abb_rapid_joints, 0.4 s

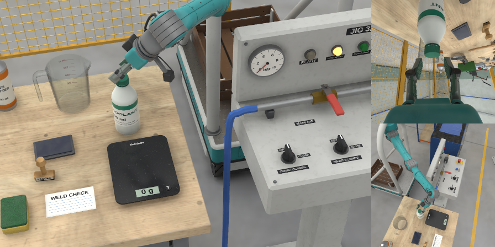R joints 40 80 26 -41 -100 77, 860 -657 1113, -37 -52 -76, 81 -58 0, 50. Camera 2140 -721 2175, -70 13 -71, 21 98 -3
MoveAbsJ [39.6,79.9,26.3,-40.6,-99.6,76.6], vmax, fine, tool0;
g_MoveTo 50.0;

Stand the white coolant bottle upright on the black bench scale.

MoveAbsJ [39.4,78.5,27.4,-40.6,-99.4,77.0], vmax, fine, tool0;
